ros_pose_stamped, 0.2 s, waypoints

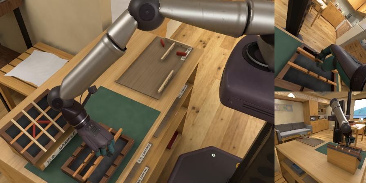R 420 343 53, -9 -1 -100, -99 7 9, 4, tips 16 37 124, 24 55 126, 6 56 125, -10 41 59, -21 41 54. Base. Camera 120 689 810, 32 -61 -73, -88 -47 0
pose: {position: {x: 0.4201, y: 0.3434, z: 0.0525}, orientation: {x: 0.680, y: -0.731, z: -0.028, w: 0.036}}
gripper: {position: 0.0041}
thumb: {thumb_x: 0.0160, thumb_y: 0.0365, thumb_z: 0.1243}
index: {index_x: 0.0241, index_y: 0.0551, index_z: 0.1257}
middle: {middle_x: 0.0058, middle_y: 0.0562, middle_z: 0.1253}
ring: {ring_x: -0.0096, ring_y: 0.0412, ring_z: 0.0593}
little: {little_x: -0.0213, little_y: 0.0409, little_z: 0.0535}
base: {forward: 0.0000, left: 0.0000, turn_left: 0.000}

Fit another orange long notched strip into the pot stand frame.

pose: {position: {x: 0.4201, y: 0.3434, z: 0.0505}, orientation: {x: 0.678, y: -0.734, z: -0.028, w: 0.036}}
gripper: {position: 0.0000}
thumb: {thumb_x: 0.0174, thumb_y: 0.0436, thumb_z: 0.1223}
index: {index_x: 0.0229, index_y: 0.0521, index_z: 0.1240}
middle: {middle_x: 0.0057, middle_y: 0.0540, middle_z: 0.1243}
ring: {ring_x: -0.0097, ring_y: 0.0413, ring_z: 0.0592}
little: {little_x: -0.0209, little_y: 0.0409, little_z: 0.0534}
base: {forward: -0.0001, left: -0.0001, turn_left: 0.000}
